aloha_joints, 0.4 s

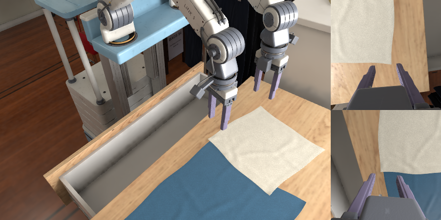R joints 8 43 80 0 57 -82, 788 -252 276, 0 0 -100, 96 -27 0, 45. L joints -24 58 50 0 69 -73, 825 -57 273, 4 -2 -100, -99 12 -4, 45. Torso joints 804. Camera 1068 -703 842, -53 48 -70, 72 69 -7
[-0.418, 1.020, 0.879, -0.002, 1.201, -1.272, 0.56, 0.133, 0.751, 1.405, 0.002, 0.988, -1.427, 0.56, 0.804]

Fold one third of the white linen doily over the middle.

[-0.419, 1.111, 0.721, 0.002, 1.258, -1.367, 0.56, 0.117, 0.806, 1.334, -0.001, 0.997, -1.479, 0.56, 0.804]
